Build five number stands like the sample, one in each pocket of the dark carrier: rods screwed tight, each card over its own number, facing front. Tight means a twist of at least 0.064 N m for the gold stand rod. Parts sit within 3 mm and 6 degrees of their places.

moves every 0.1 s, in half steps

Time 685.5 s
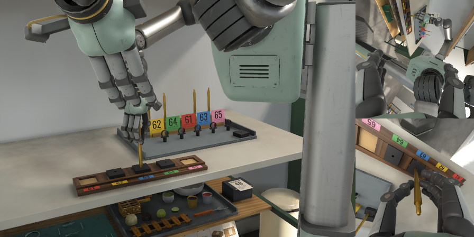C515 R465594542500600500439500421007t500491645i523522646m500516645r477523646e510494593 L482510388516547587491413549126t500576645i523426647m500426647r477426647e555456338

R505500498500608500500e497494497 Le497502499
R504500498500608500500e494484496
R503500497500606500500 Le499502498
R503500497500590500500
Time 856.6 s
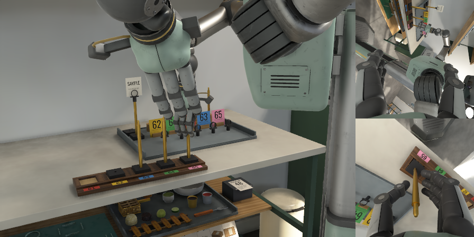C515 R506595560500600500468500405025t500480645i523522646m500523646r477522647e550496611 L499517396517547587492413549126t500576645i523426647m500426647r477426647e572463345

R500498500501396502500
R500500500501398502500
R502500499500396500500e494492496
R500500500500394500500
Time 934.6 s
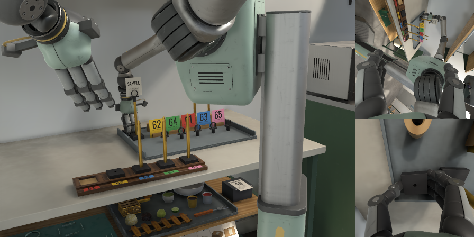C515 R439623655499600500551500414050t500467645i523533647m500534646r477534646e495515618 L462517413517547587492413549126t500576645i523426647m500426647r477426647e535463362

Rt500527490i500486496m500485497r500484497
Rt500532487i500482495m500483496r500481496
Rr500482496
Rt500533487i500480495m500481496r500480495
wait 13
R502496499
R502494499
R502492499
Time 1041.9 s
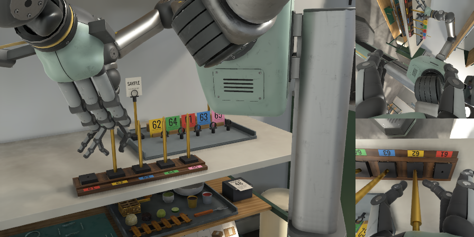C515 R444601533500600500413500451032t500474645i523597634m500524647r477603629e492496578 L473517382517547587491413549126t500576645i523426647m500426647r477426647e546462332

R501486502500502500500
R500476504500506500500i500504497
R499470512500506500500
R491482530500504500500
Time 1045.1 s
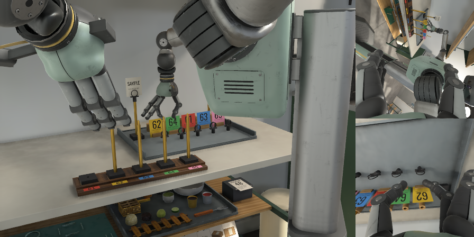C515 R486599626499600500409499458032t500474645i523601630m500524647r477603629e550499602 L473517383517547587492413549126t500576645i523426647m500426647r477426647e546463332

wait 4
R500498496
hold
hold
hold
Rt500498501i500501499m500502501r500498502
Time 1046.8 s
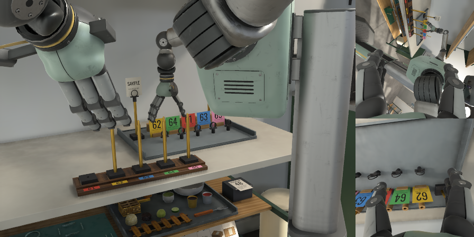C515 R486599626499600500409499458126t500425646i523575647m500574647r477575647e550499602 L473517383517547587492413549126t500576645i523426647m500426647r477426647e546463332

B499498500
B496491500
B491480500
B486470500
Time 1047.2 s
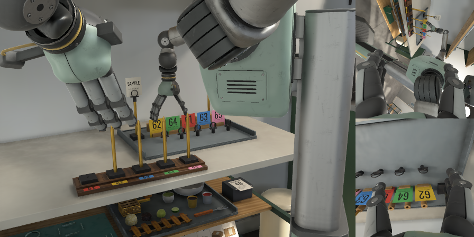C515 R489598629500600501409500458126t500424645i523574647m500574647r477574647e553499605 L476518386517546587491413548126t500576645i523426647m500426647r477426647e549463335

B481461499
B478453499
B475446499
B473442500
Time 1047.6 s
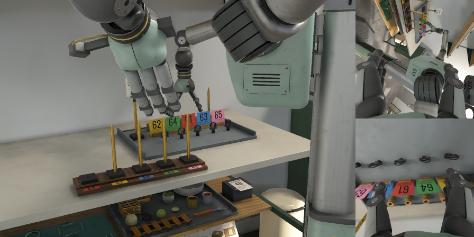C515 R507599647499600500409499459126t500424645i523574647m500574647r477574647e568499621 L493517404517547587492413549126t500576645i523426647m500426647r477426647e564463351

B472440500
B472440500
B473441499
B474443499
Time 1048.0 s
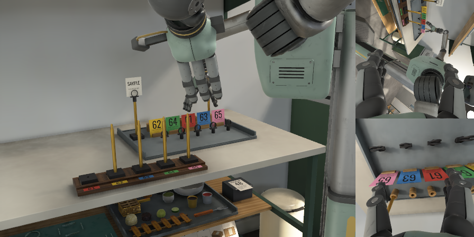C515 R526599668499600500409499459126t500424645i523574647m500574647r477574647e588499642 L512517425517547587492413549126t500576645i523426647m500426647r477426647e583463372

B477450499
B479456500
B484465500
B488473500
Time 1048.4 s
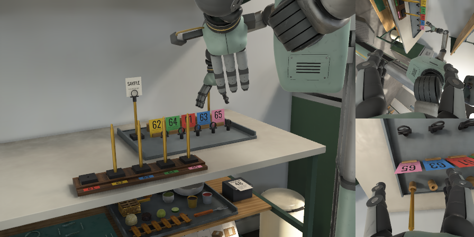C515 R540599683499600500409499459126t500424645i523574647m500574647r477574647e602499658 L526517440517547587492413549126t500576645i523426647m500426647r477426647e597463387

B492484500
hold
hold
hold
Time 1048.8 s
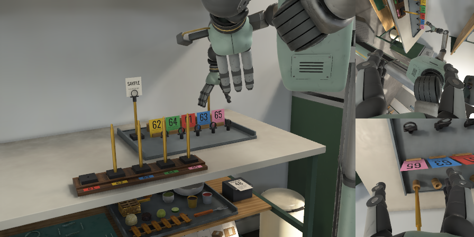C515 R541599684499600500409499459126t500424645i523574647m500574647r477574647e605499661 L527517441517547587492413549126t500576645i523426647m500426647r477426647e600463390

hold
hold
hold
hold
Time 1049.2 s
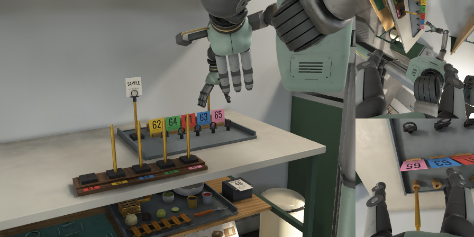C515 R542599685499600500409499459126t500424645i523574647m500574647r477574647e605499661 L528517442517547587492413549126t500576645i523426647m500426647r477426647e600463390

hold
hold
hold
R500498500t500503500i500498500m500498500r500497500
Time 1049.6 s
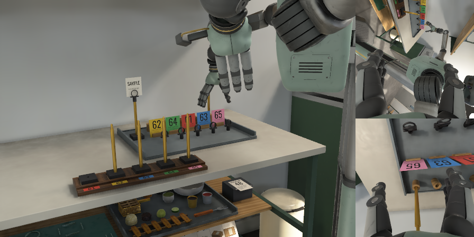C515 R541599685499600500409499459126t500424645i523574647m500574647r477574647e605499661 L527517441517547587492413549126t500576645i523426647m500426647r477426647e600463390

R500500504t500506500i500494500m500494500r500494500
R500500509t500509500i500492500m500491500r500491500
R497498512t500510499i500490499m500490499r500491499
R494498516t500510499i500490499m500490499r500490499
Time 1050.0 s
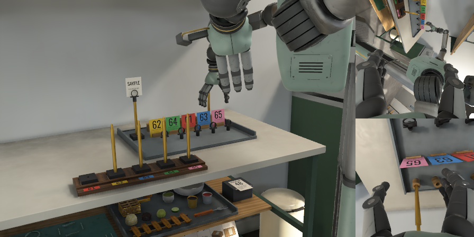C515 R541599687499600500409499459110t500435645i523563647m500563647r477563647e604499661 L528517442517547587492413549126t500576645i523426647m500426647r477426647e600463390

R492498517t500508500i500490500m500490500r500490500
R492498517t500506500i500490500m500490500r500490500
R495498518t500506500i500489500m500489500r500489500
R495498518t500507500i500488500m500489500r500488500
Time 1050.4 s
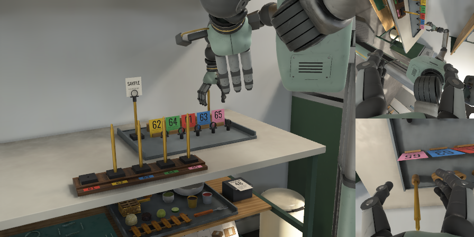C515 R539599691499600500409499459090t500442645i523550647m500550647r477550646e600499661 L527517441517547587492413549126t500576645i523426647m500426647r477426647e600463390

R493498518t500508499i500488500m500489500r500488500
R493498518t500508499i500489500m500488500r500489500
R493500518502498499500t500509500i500489500m500488500r500489500
R492500517t500509500i500489500m500488500r500488500
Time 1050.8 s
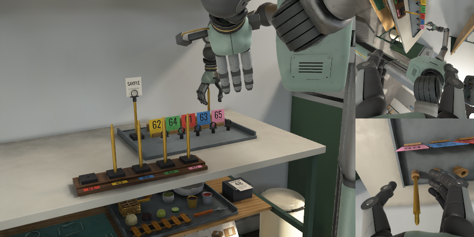C515 R537599695500600500409500458068t500451645i523537647m500536647r477537646e596499660 L527517441517547587492413549126t500576645i523426647m500426647r477426647e600463390

R492500517t500510500i500488500m500488500r500488500
R492498517t500510500i500488500m500488500r500488500
R494498516t500510500i500495500m500495500r500495500
R498496510t500511500i500495500m500495500r500495500
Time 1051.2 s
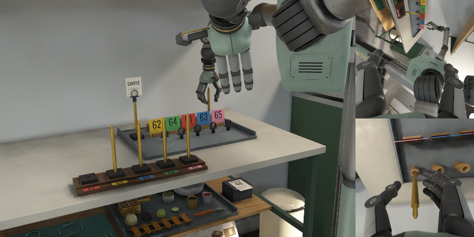C515 R535600699500600500409500458046t500462645i523526647m500525647r477525647e591499659 L527517441517547587492413549126t500576645i523426647m500426647r477426647e600463390

R500498504t500512500i500497500
Rt500512500
R502496499t500503500i500497500m500497500r500498500
R502496499t500508498i500495499m500495499r500495499
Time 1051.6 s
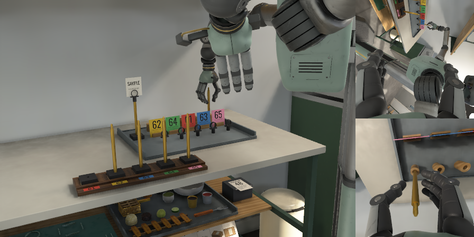C515 R535599699500600500409500458032t500472645i523522647m500522647r477522646e591499659 L528517441517547587492413549126t500576645i523426647m500426647r477426647e600463390

Rt500503500i500499500m500500499r500499500
Rt500504500i500499500m500500499r500499500
Ri500502500m500503500r500502500
Rt500501500
Rm500501501
Rt500509500m500495501
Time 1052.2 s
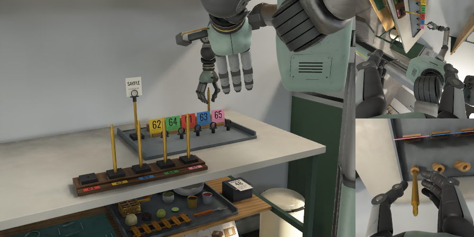C515 R535599699500600501409500458029t500476645i523522646m500523646r477522646e591499659 L527517441517547587492413549126t500576645i523426647m500426647r477426647e600463390

Rt500510500m500489496
Rt500510500m500489496
Rm500489496
Rm500490495
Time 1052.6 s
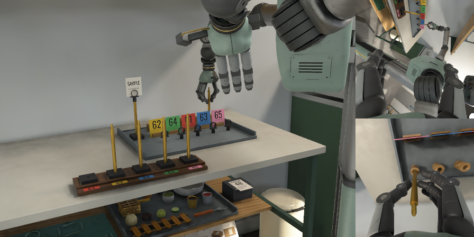C515 R535599699500600501409500458009t500485645i523522646m500512643r477522646e591499659 L527517441517547587492413549126t500576645i523426647m500426647r477426647e600463390

Rt500504500m500490495
Rt500506499m500490495
Rt500508498m500490495
Rt500510497
Rt500511496
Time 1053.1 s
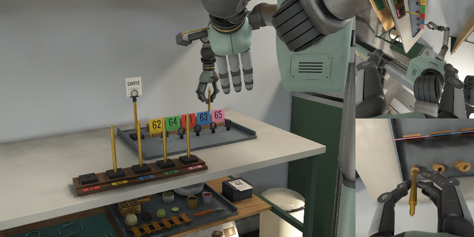C515 R535599699500600501409500458007t500486646i523522646m500510642r477522646e591499659 L528517441517547587492413549126t500576645i523426647m500426647r477426647e600463390

Rt500512495
hold
hold
R502494499
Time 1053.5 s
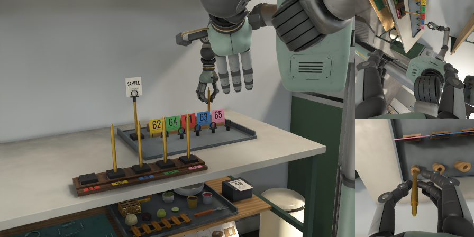C515 R535599699500600501409500458007t500487645i523522646m500512642r477522646e591499659 L527517442517547587492413549126t500576645i523426647m500426647r477426647e600463390

R504492498
R504486498
R501482497
R501476497
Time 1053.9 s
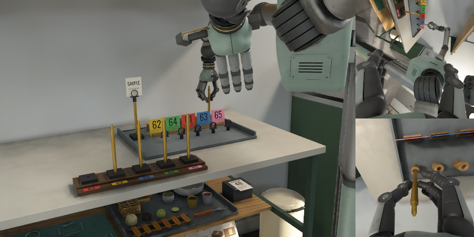C515 R535597699500600501409500458007t500487645i523522646m500512642r477522646e591498659 L528517442517547587492413549126t500576645i523426647m500426647r477426647e600463390

R502474499
R502476499
R500478500
R500474500
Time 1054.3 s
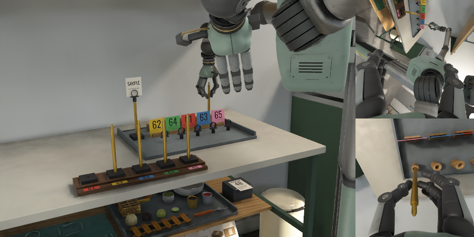C515 R535592700500600501409500458007t500487645i523522646m500512642r477522646e592497659 L528517441517547587492413549126t500576645i523426647m500426647r477426647e600463390

R500464496
R500456485500500509500
R499454472501500517500
R499454463501500522500
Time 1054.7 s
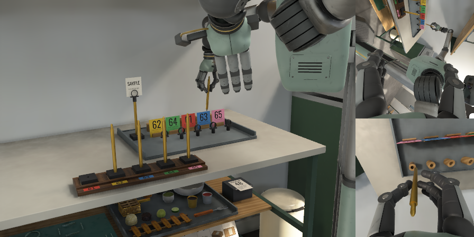C515 R534584697493600501409494458007t500487645i523522646m500512642r477522646e600495660 L527517442517547587492413549126t500576645i523426647m500426647r477426647e600463390

R496454460502500523500
R495460463501500522500
R497468469499500518500
R497478477499500513500
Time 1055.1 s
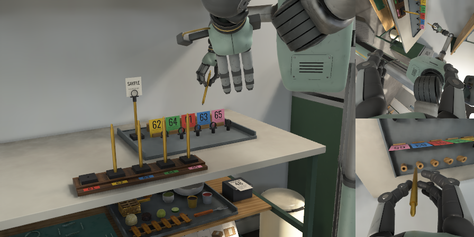C515 R533576689478598502411481458007t500487645i523522646m500512642r477522646e615498660 L528517441517547587492413549126t500576645i523426647m500426647r477426647e600463390

R498486486
R501492493500500504500
hold
hold
